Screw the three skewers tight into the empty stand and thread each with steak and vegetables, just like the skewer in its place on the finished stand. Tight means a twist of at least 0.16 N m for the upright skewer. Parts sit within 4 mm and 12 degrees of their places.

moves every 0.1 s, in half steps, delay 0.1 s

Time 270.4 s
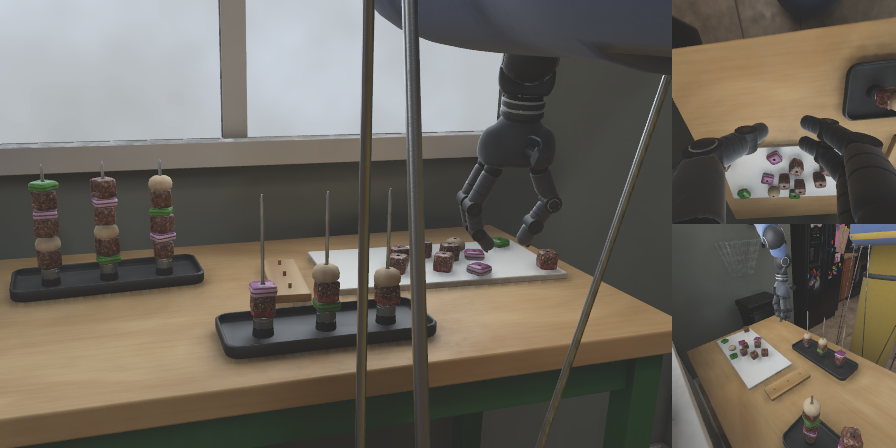C515 R569573516498599513401499487040t500468677i515531678m485531678e661426509

R563504596492508500500t500503499i500497499m500497499
R564504600494508499500t500501500i500499500m500498500
R563504598494508499500t500503500i500498500e519496490
R564506594491508498500t500505499i500497499m500497499e507494497
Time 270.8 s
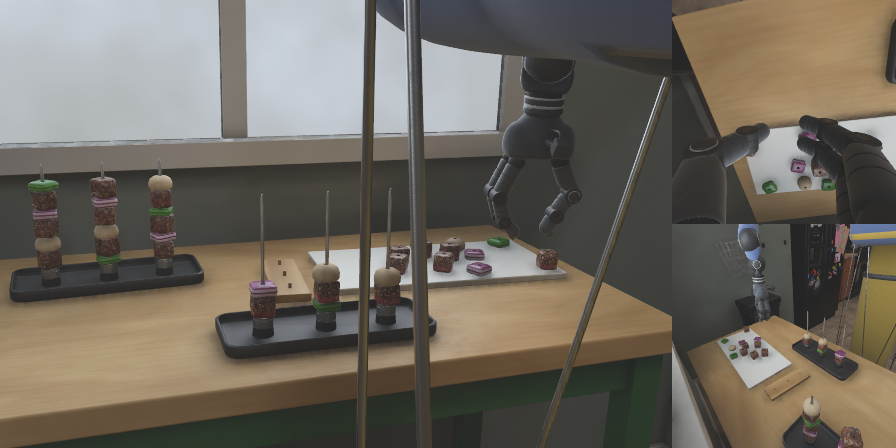C515 R583574538498600506400499493036t500470676i515529678m485529678e668425505

R559508587492508500500t500500501i500500501m500500501e500500500
R553512578494506499500t500499500
R536520552498504498500i500501501m500501501
R517528525t500499500
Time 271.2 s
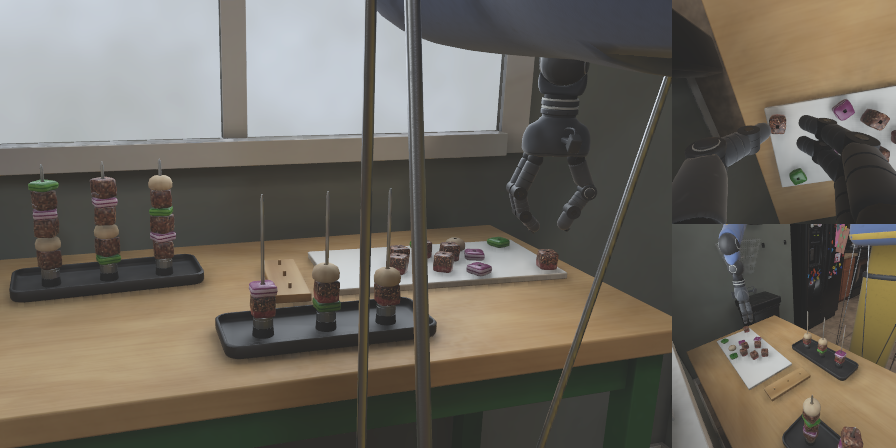C515 R594578554499600500400499498035t500471676i515529679m485529679e668426505

R505526507
R500516500
R500508498
R500504498
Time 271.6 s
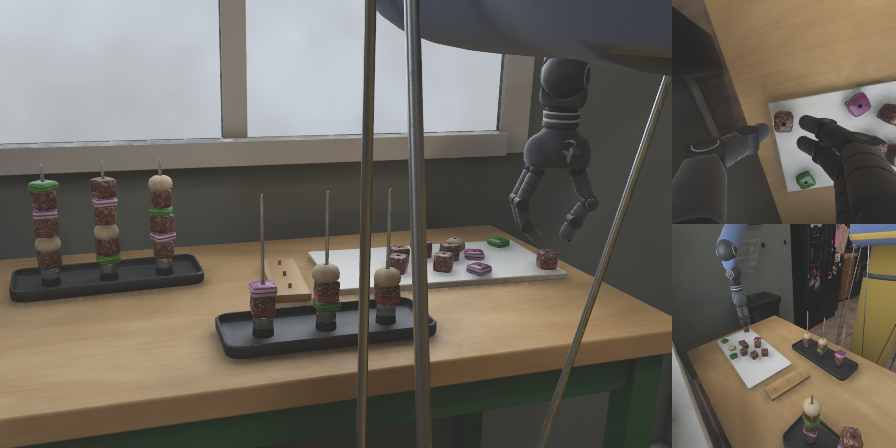C515 R595583556499600501400499498036t500470676i515529678m485529678e666429506

hold
hold
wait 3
R498494498
hold
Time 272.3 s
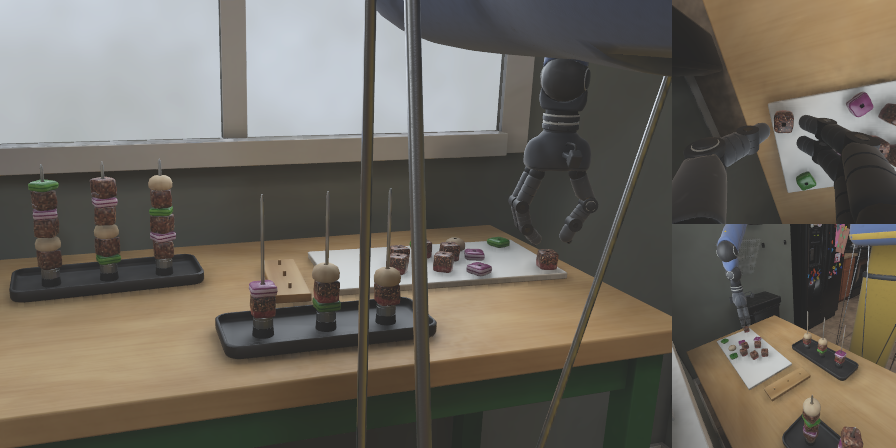C515 R595583556499600501400499498036t500470676i515529678m485529678e666429506

hold
hold
R500508498
R502522498500502500500
R502530498
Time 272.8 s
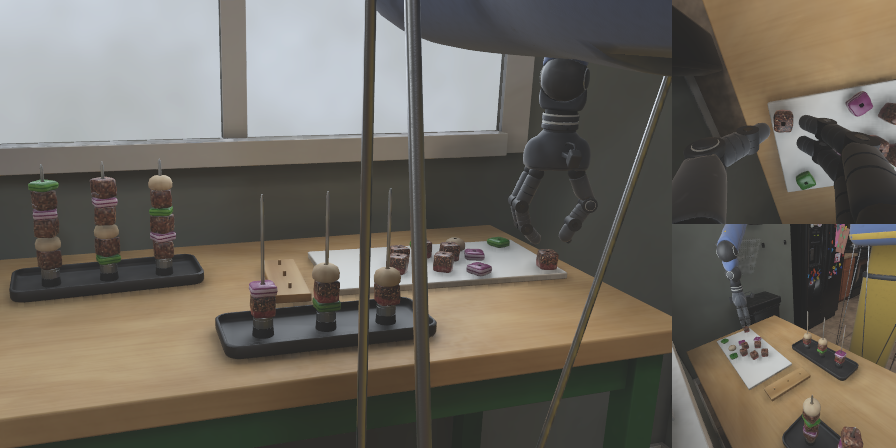C515 R595585556499600501400499498036t500470676i515529678m485529678e665431506

R500530498e479518508
R498524498e485514505
R498512498
R501506496
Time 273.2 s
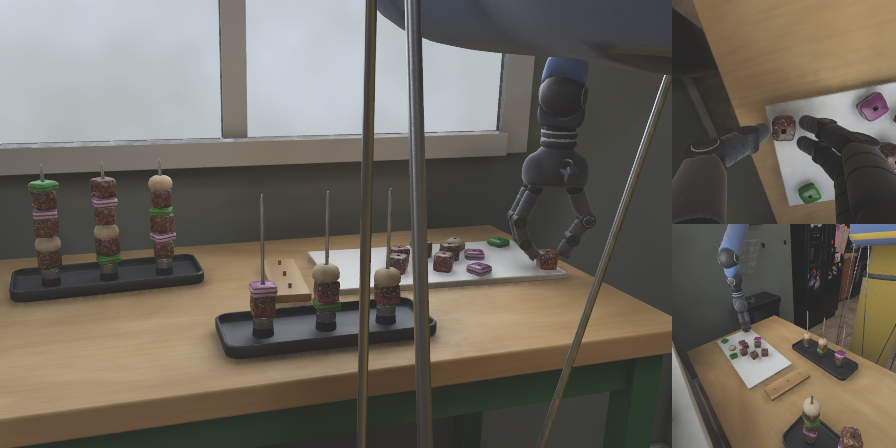C515 R595591556499600501400499499036t500470676i515529678m485529678e663433507

R500502498t500504500i500495500m500495500
R500502498t500505500i500494500m500494500
Ri500494500m500494500
R498498498t500505500i500494499m500494499
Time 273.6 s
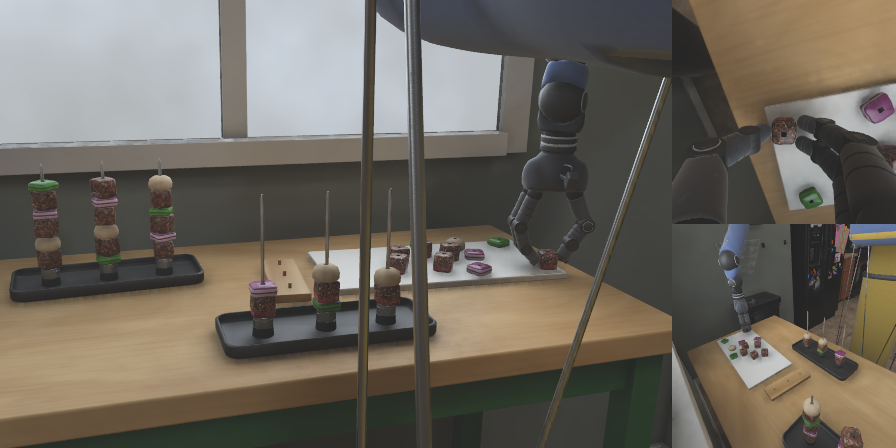C515 R595593556499600501400499499028t500474677i515524679m485524679e662434507

Rt500502499i500498499m500498499
Rt500505498i500496498m500496498
Rt500508497i500495498m500494498
Ri500494498
R499494496
R499490496
R500476498
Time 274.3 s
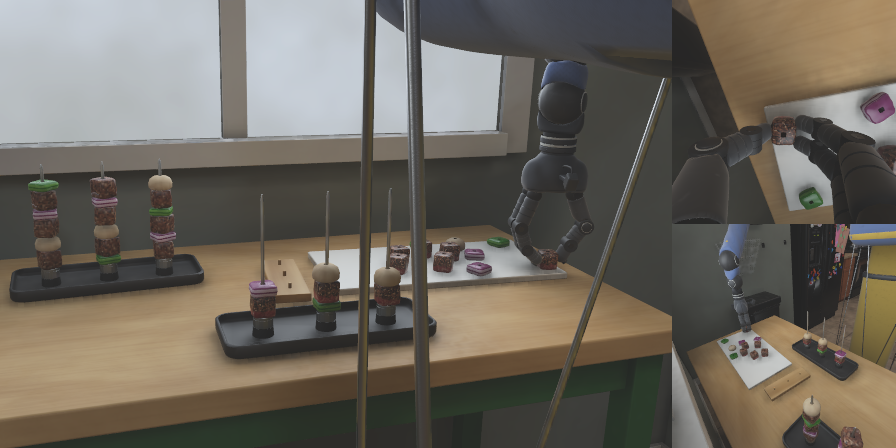C515 R595593556499600501400499499026t500474676i515523678m485524678e663434507

R495460495
R479440484500498500500
R458428469500496500500e499466504
R436428451498492500500e484466511
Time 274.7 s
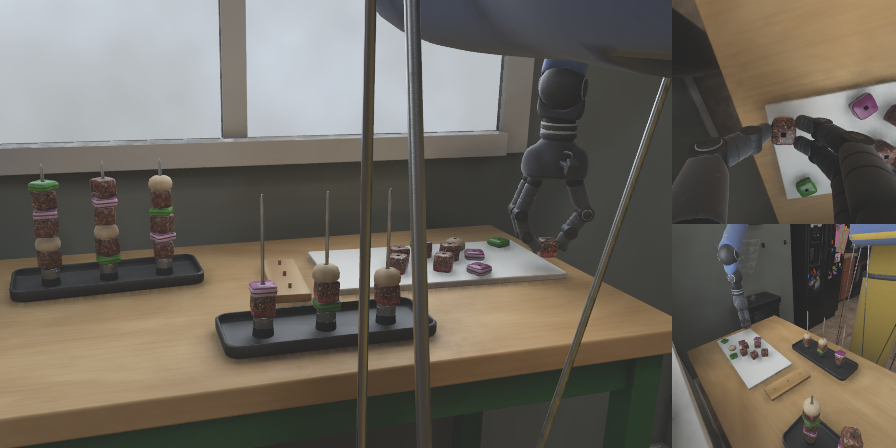C515 R592583554499600501400499498026t500474676i515523678m485523678e665428507

R421434435498490498500
R414438433500490498500
R414438435500492500500e464482517
R414440435498492500500e459476518
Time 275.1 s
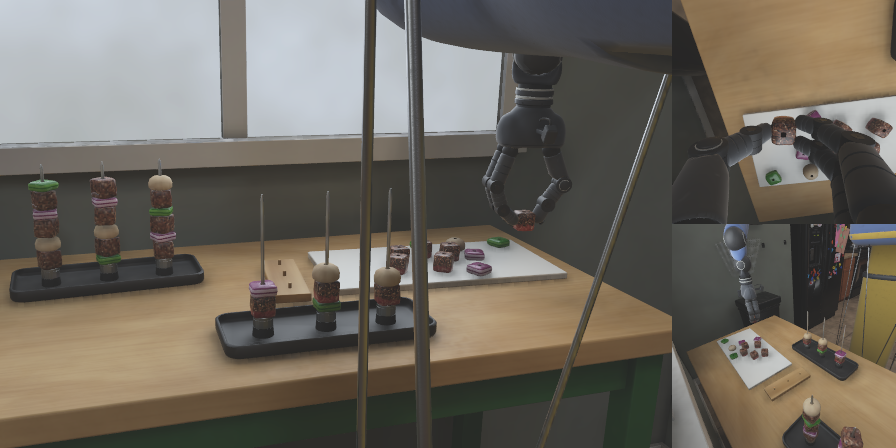C515 R575569542499600501400499491026t500474676i515523678m485523678e660422509

R412440433498490500500e449476522
R410438433498490500500
R410440433498490498500
R412438433498490498500
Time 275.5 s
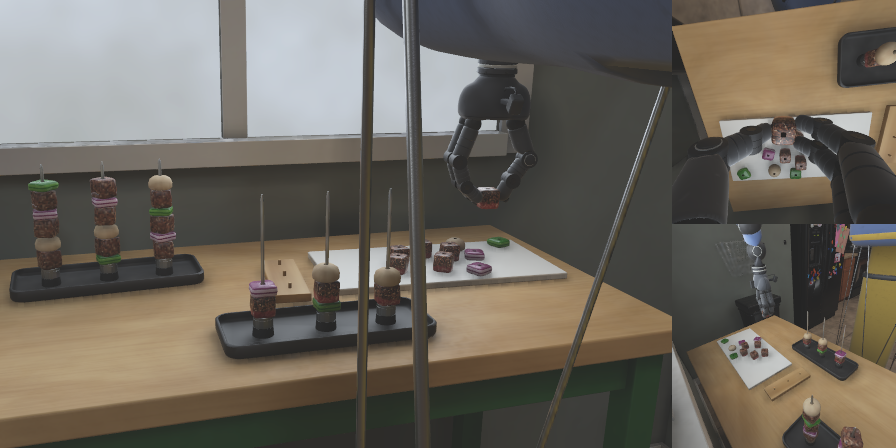C515 R557556528499600501401499485026t500474676i515523678m485523678e649416514

R413446429498490500500e433478521
R411452429500490500500e426478520
R409460429500490500500e420484519
R414474433498492500500
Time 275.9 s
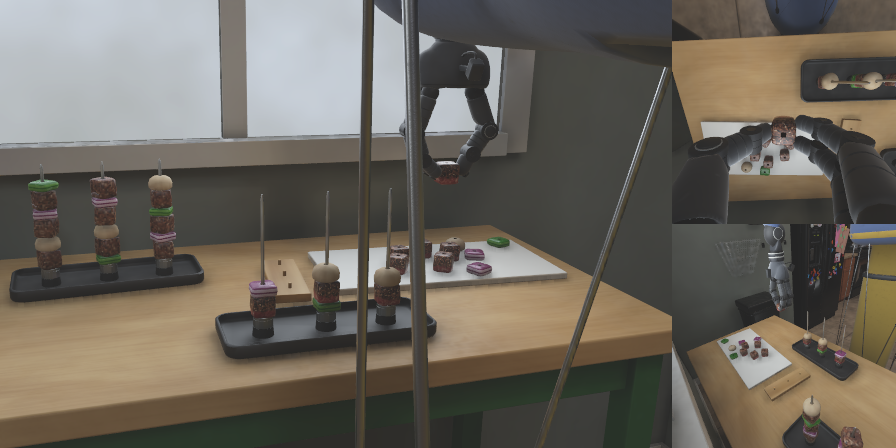C515 R537545513499600501403499477026t500474676i515523678m485523678e632412518

R422480441498492500500
R441490454498492500500
R459496467
R473498477500498500500
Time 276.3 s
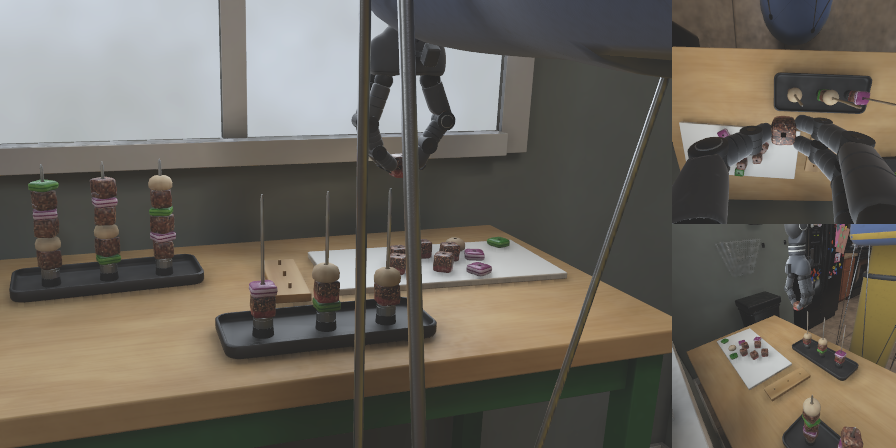C515 R522542502499600500404499471026t500474676i515523678m485524678e618412520

R483498485500498500500
R490496490e488494500
R495496493e498494500
R495498497e502502500
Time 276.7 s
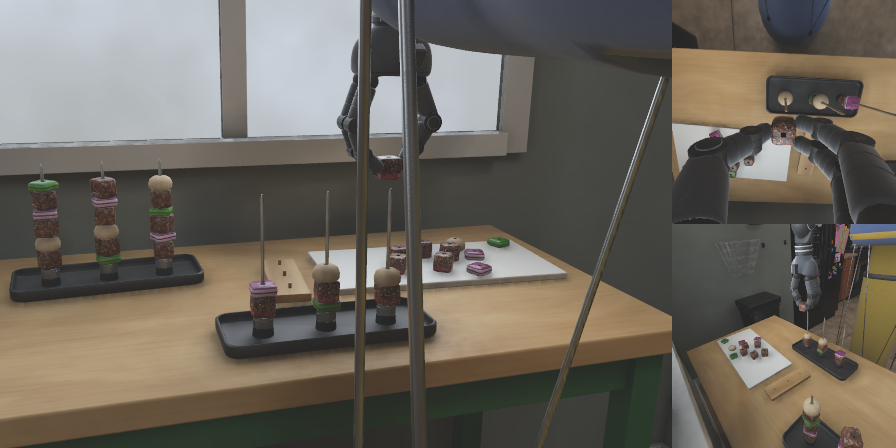C515 R519542499499600500404499470026t500474676i515523678m485523678e615411521

Re502504500
hold
hold
hold
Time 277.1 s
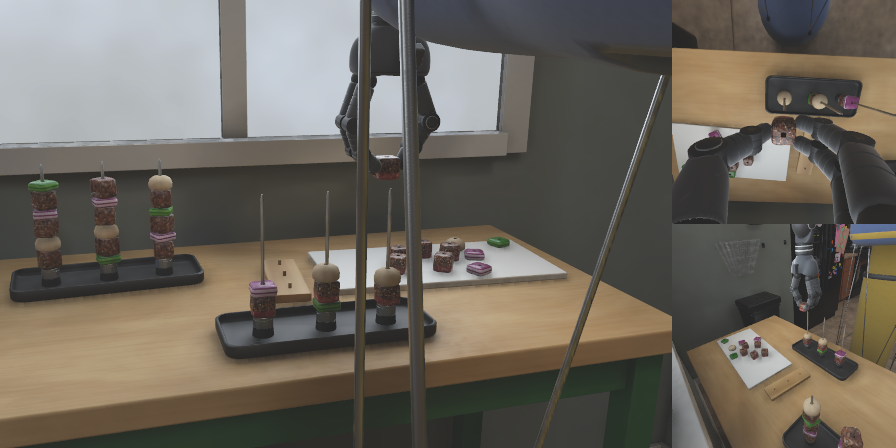C515 R519542499499600500404499470026t500474676i515523678m485523678e614411521

hold
R500498488
R502498479
R504500477
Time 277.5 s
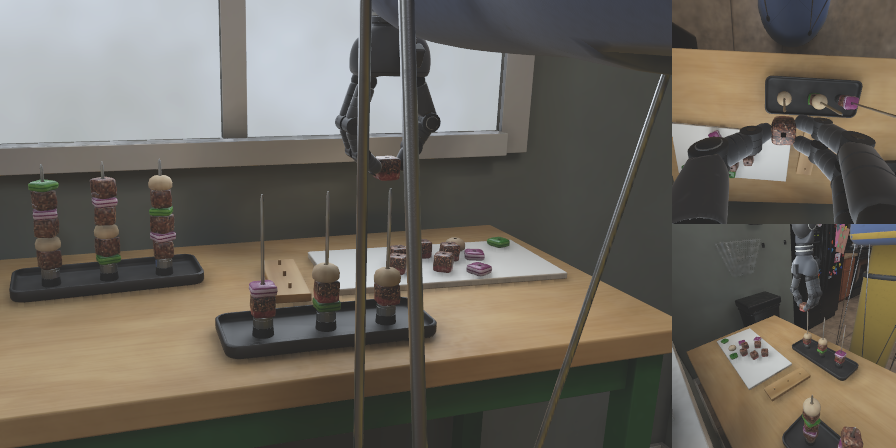C515 R519543498499600500404499471026t500474676i515523678m485523678e614412521

R504504479
R503506483
R500506490
R499510494
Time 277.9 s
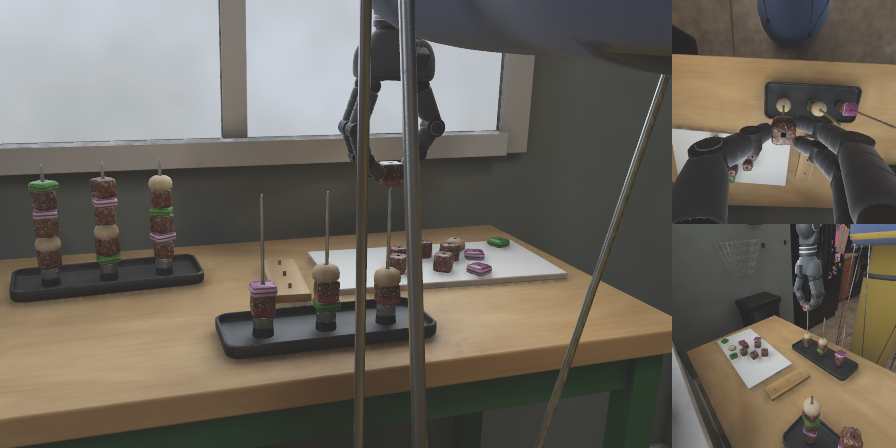C515 R520544494499600500404499470026t500474676i515523678m485523678e614413521

R497514496
R499518496
R501524496
R502542498
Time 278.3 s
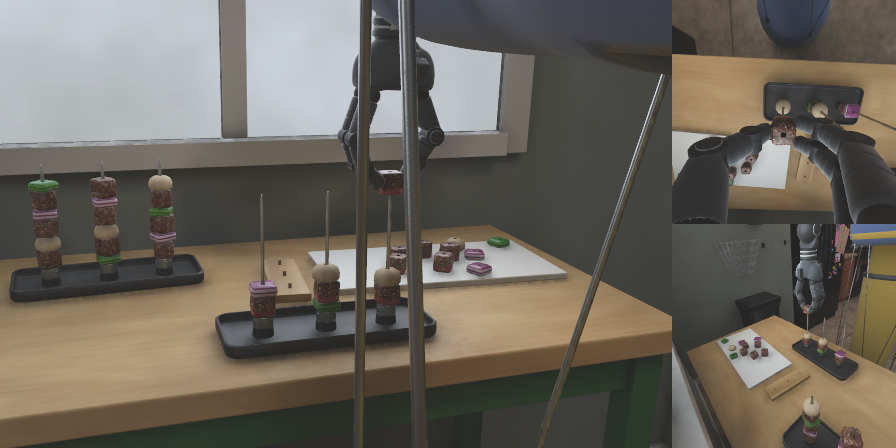C515 R520548494499600500404499470026t500474676i515523678m485523678e614417521

R500558500
R500570498e489546498
R500574498
R500566498
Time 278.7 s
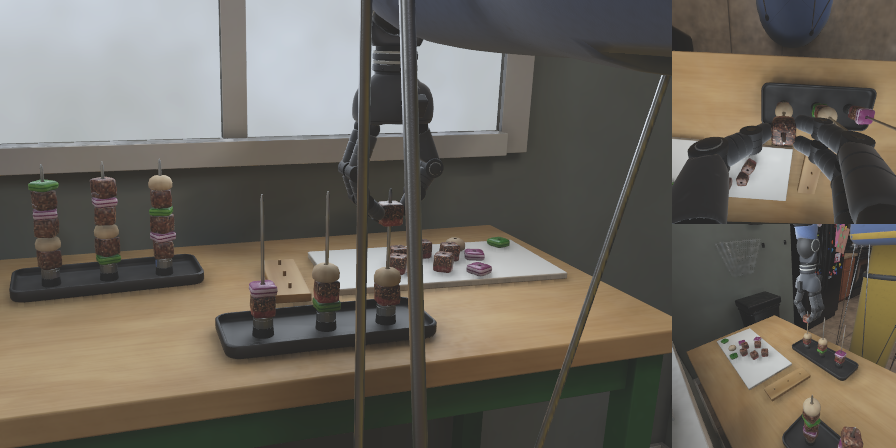C515 R520562494499600500404499470026t500474676i515523678m485523678e611427521

R500554498t500506498i500496499m500496499
R499536496t500502500i500499500m500498500
R497520496t500499500i500501500m500501500
R497508496t500498500i500502500m500502500
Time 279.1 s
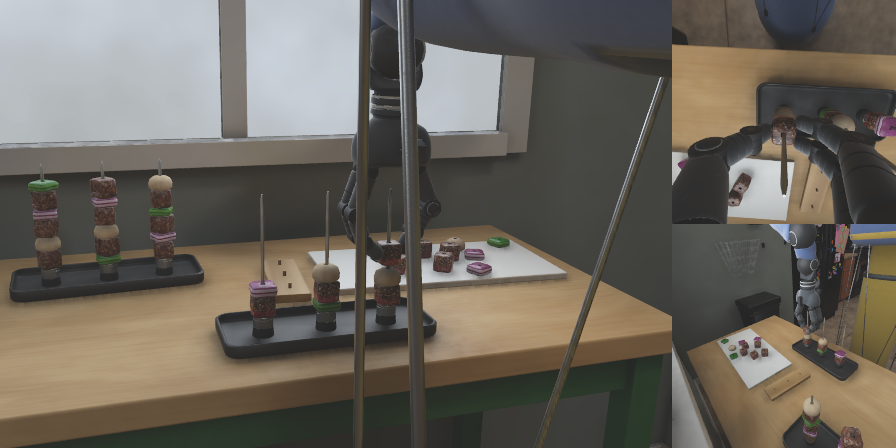C515 R520573494499600500404499470027t500474677i515524678m485524678e610433520

Rt500497500i500503500m500503500
Rt500496500i500505500m500505500
Rt500496500i500505500m500505500
hold
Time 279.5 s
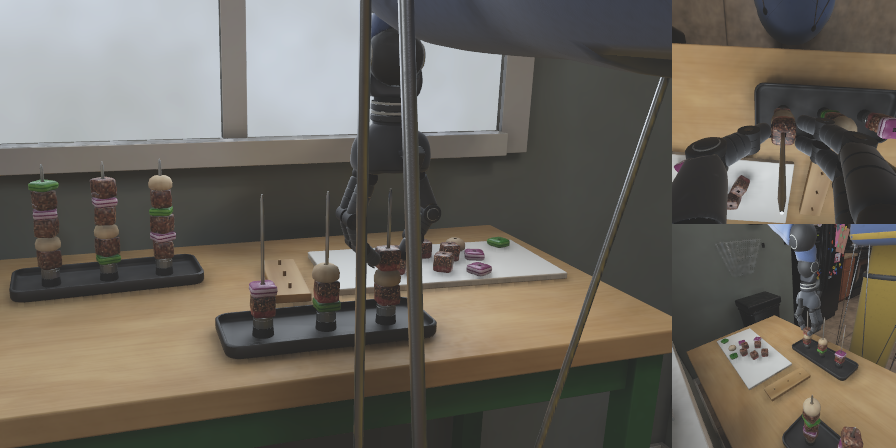C515 R520574494499600500404499470035t500470677i515528678m485528678e610434520

R498494500
R496482509
R492468522e498474502
R491450538500498500500
